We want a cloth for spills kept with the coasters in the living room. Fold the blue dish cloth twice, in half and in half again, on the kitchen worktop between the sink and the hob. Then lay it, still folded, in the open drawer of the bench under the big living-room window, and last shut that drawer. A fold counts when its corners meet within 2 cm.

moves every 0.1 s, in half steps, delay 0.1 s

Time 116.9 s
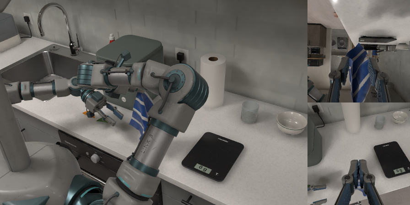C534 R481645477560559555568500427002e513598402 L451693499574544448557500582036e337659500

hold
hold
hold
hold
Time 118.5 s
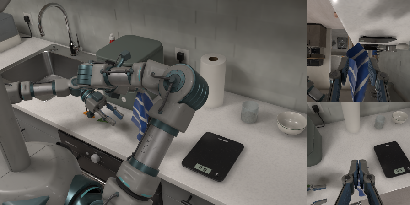C534 R481645477560559555568500427002e513598402 L451693499574544448557500582036e337659500

hold
hold
hold
hold
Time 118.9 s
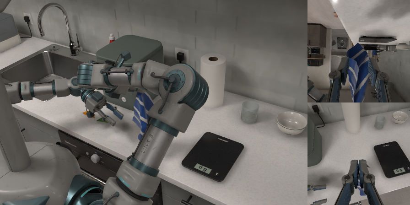C534 R481645477560559555568500427002e513598402 L451693499574544448557500582036e337659500

hold
hold
hold
hold
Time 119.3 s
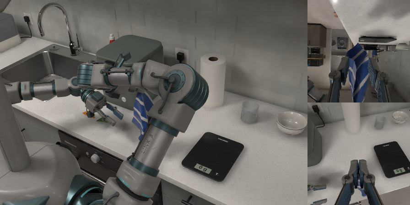C534 R481645477560559555568500427002e513598402 L451693499574544448557500582036e337659500

hold
hold
hold
hold
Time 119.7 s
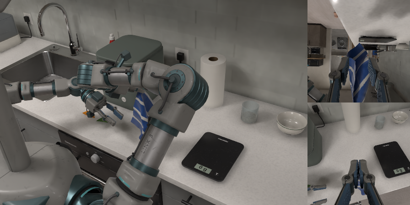C534 R481645477560559555568500427002e513598402 L451693499574544448557500582036e337659500

hold
hold
hold
hold
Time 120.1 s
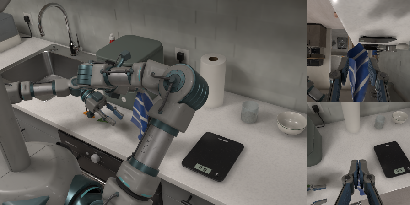C534 R481645477560559555568500427002e513598402 L451693499574544448557500582036e337659500

hold
hold
hold
hold
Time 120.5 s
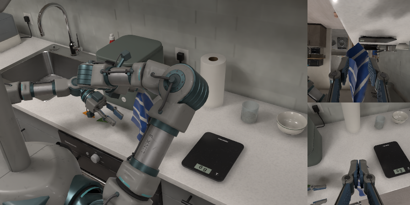C534 R481645477560559555568500427002e513598402 L451693499574544448557500582036e337659500

hold
hold
hold
hold
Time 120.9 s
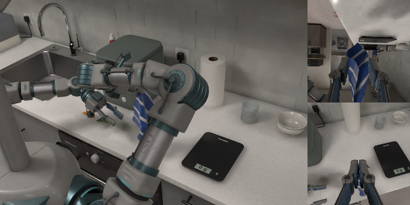C534 R481645477560559555568500427002e513598402 L451693499574544448557500582036e337659500

hold
hold
hold
hold
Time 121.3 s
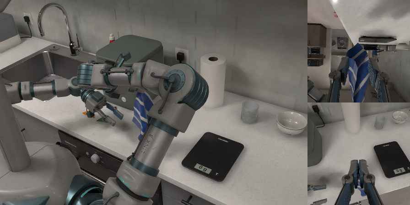C534 R481645477560559555568500427002e513598402 L451693499574544448557500582036e337659500

hold
hold
hold
hold
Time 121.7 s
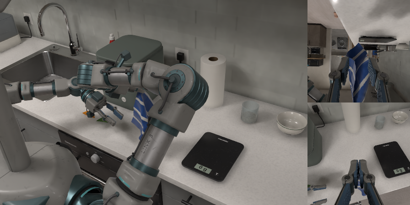C534 R481645477560559555568500427002e513598402 L451693499574544448557500582036e337659500

hold
hold
hold
hold
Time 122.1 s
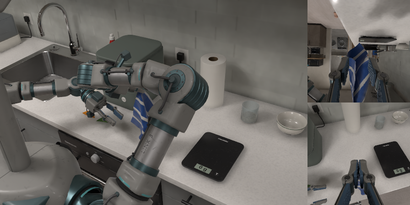C534 R481645477560559555568500427002e513598402 L451693499574544448557500582036e337659500

hold
hold
hold
hold
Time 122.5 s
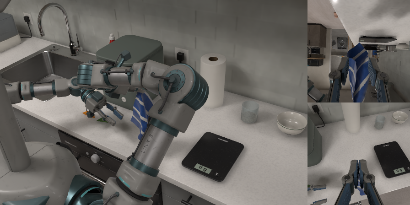C534 R481645477560559555568500427002e513598402 L451693499574544448557500582036e337659500

hold
hold
hold
L509490491
